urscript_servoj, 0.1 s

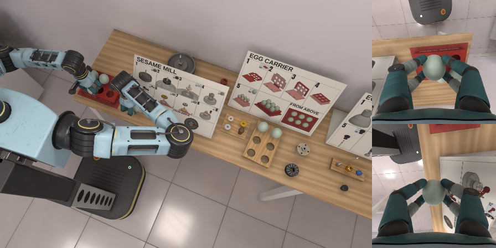R joints 45 71 -67 137 66 -87 73, 318 -226 141, 0 0 -100, 99 -16 0, 24, tips 19 -20 131, 19 20 131, -19 22 131, -19 -23 131. L joints 55 15 -77 109 58 -103 -13, 343 -15 140, 0 0 -100, 16 99 1, 25, tips 19 21 131, 19 -21 131, -19 -22 131, -19 22 131. Torso joints 823. Base. Camera -54 -583 1235, 31 10 -95, 30 -95 0
servoj([0.7931, 1.2404, -1.1629, 2.3993, 1.1604, -1.5140, 1.2802]) # right
rq_move(200) # right
set_thumb([0.019, -0.020, 0.131]) # right
set_index([0.019, 0.020, 0.131]) # right
set_middle([-0.019, 0.022, 0.131]) # right
set_ring([-0.019, -0.023, 0.131]) # right
servoj([0.9551, 0.2699, -1.3410, 1.9071, 1.0115, -1.7937, -0.2318]) # left
rq_move(198) # left
set_thumb([0.019, 0.021, 0.131]) # left
set_index([0.019, -0.021, 0.131]) # left
set_middle([-0.019, -0.022, 0.131]) # left
set_ring([-0.019, 0.022, 0.131]) # left
set_torso([0.823])
set_base([0.000, 0.000, 0.0000])

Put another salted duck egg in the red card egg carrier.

servoj([0.7962, 1.2249, -1.1636, 2.3958, 1.1582, -1.5233, 1.2881]) # right
rq_move(234) # right
set_thumb([0.018, -0.015, 0.130]) # right
set_index([0.021, 0.012, 0.128]) # right
set_middle([-0.017, 0.011, 0.127]) # right
set_ring([-0.017, -0.014, 0.128]) # right
servoj([0.9548, 0.2821, -1.3385, 1.9109, 1.0131, -1.7907, -0.2395]) # left
rq_move(232) # left
set_thumb([0.019, 0.015, 0.129]) # left
set_index([0.019, -0.011, 0.128]) # left
set_middle([-0.019, -0.013, 0.129]) # left
set_ring([-0.019, 0.012, 0.127]) # left
